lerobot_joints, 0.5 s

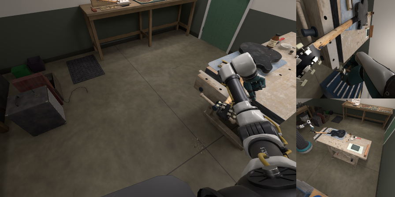R joints 27 45 69 -4 -101 18, 345 -672 160, -64 -18 -74, 49 -84 -22, 8, tips 15 31 124, 15 62 125, 7 45 63, -10 43 56, -22 42 51. Torso joints 461. Base. Head -18 48. Camera 68 -27 661, 64 -20 -74, -31 -95 0
{"j1.pos": 26.7, "j2.pos": 45.4, "j3.pos": 69.3, "j4.pos": -4.1, "j5.pos": -100.7, "j6.pos": 18.2, "grip.pos": 8, "thumb_x.pos": 15.3, "thumb_y.pos": 30.8, "thumb_z.pos": 124.1, "index_x.pos": 15.5, "index_y.pos": 62.1, "index_z.pos": 125.3, "middle_x.pos": 6.8, "middle_y.pos": 44.5, "middle_z.pos": 62.9, "ring_x.pos": -10.3, "ring_y.pos": 43.3, "ring_z.pos": 56.0, "little_x.pos": -21.7, "little_y.pos": 41.6, "little_z.pos": 51.2, "t1.pos": 461.0, "forward.pos": 0.0, "left.pos": 0.0, "turn_left.pos": 0.0, "pan.pos": -17.8, "tilt.pos": 47.9}

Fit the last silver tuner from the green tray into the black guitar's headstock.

{"j1.pos": 26.8, "j2.pos": 45.5, "j3.pos": 69.0, "j4.pos": -3.9, "j5.pos": -100.4, "j6.pos": 18.1, "grip.pos": 0, "thumb_x.pos": 16.2, "thumb_y.pos": 38.7, "thumb_z.pos": 122.2, "index_x.pos": 16.5, "index_y.pos": 54.9, "index_z.pos": 123.4, "middle_x.pos": 6.8, "middle_y.pos": 44.6, "middle_z.pos": 62.9, "ring_x.pos": -10.7, "ring_y.pos": 42.9, "ring_z.pos": 56.5, "little_x.pos": -21.0, "little_y.pos": 40.7, "little_z.pos": 52.2, "t1.pos": 461.0, "forward.pos": 20.1, "left.pos": 92.3, "turn_left.pos": 0.6, "pan.pos": -17.8, "tilt.pos": 47.9}
